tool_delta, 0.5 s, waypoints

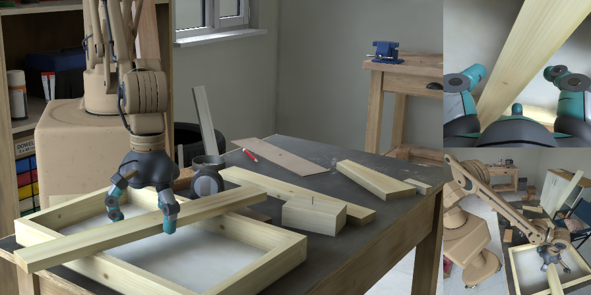R -127 428 1008, 0 100 0, -62 0 78, 94, tips 0 -62 120, 48 28 119, -48 28 119. Camera 499, 0 29 96, 100 0 0

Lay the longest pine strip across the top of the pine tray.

R500500490500500499512t500496500i508505500m492505500
